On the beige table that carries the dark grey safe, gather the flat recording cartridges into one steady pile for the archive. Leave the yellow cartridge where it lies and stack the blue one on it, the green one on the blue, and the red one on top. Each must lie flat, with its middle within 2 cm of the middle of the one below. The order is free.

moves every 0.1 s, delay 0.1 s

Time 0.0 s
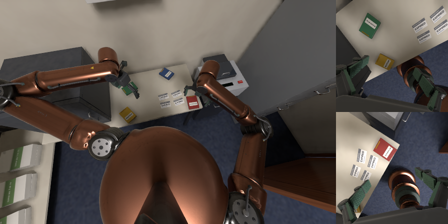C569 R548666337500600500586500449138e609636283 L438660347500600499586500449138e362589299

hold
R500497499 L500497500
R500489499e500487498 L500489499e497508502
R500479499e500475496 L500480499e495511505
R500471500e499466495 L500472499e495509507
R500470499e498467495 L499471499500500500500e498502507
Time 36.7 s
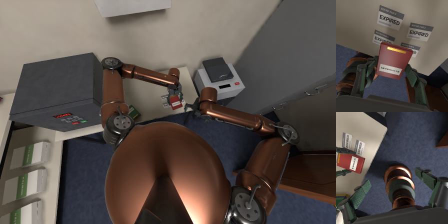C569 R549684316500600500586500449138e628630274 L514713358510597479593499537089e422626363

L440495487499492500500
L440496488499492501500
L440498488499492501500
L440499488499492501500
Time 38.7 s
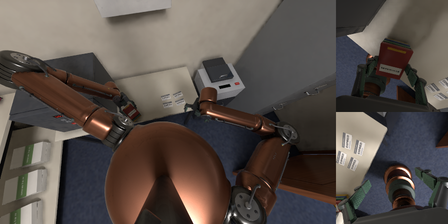C569 R549684316500600500586500449138e628630274 L423720339517597483570500572089e377579318

hold
hold
hold
L500499500
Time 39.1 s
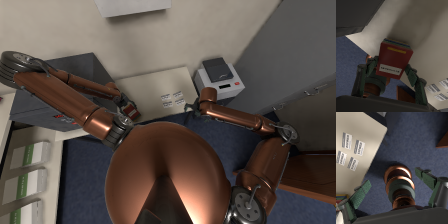C569 R549684316500600500586500449138e628630274 L423721339517597483570500572089e377580319

hold
hold
L500500500
L500500500500500500523
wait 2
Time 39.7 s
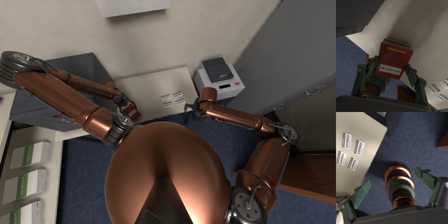C569 R549684316500600500586500449138e628630274 L423721339517597483570500572089e377580319

hold
hold
hold
hold
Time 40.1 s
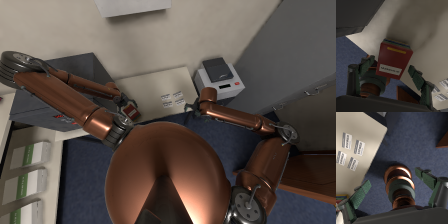C569 R549684316500600500586500449138e628630274 L423721339517597483570500572112e377580319

L501493500
L501483500
L502471505
L505463510
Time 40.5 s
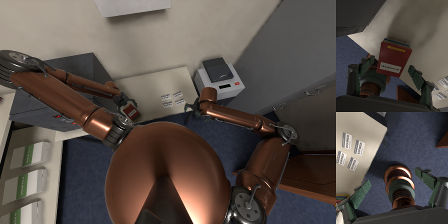C569 R549684316500600500586500449138e628630274 L423717339517597483570500572112e377578318

L508461519
L510464525
L511470529
L512476530
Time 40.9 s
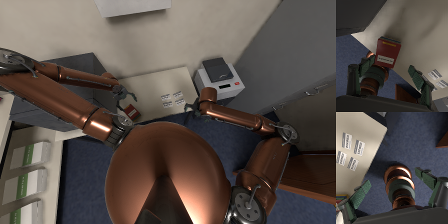C569 R549684316500600500586500449138e628630274 L426704346517597484570500572112e378571312

L511481526
L509486520
L505491512
L502496505
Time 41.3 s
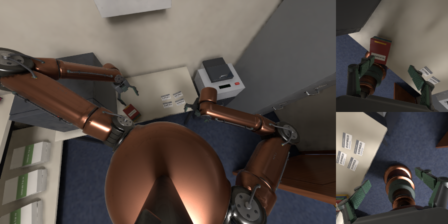C569 R549684316500600500586500449138e628630274 L430697355517597483570500572112e377572313

hold
hold
hold
hold
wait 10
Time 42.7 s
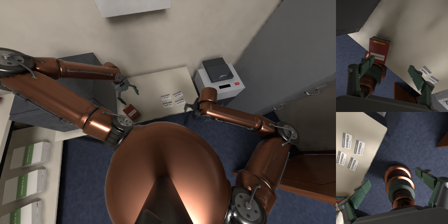C569 R549684316500600500586500449138e628630274 L430696356517597483570500572112e377573314

hold
hold
hold
hold
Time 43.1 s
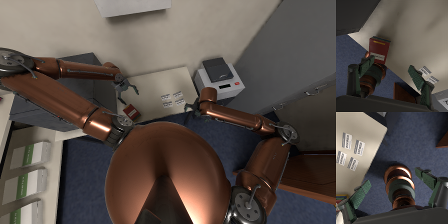C569 R549684316500600500586500449138e628630274 L430696356517597483570500572112e377573314

done
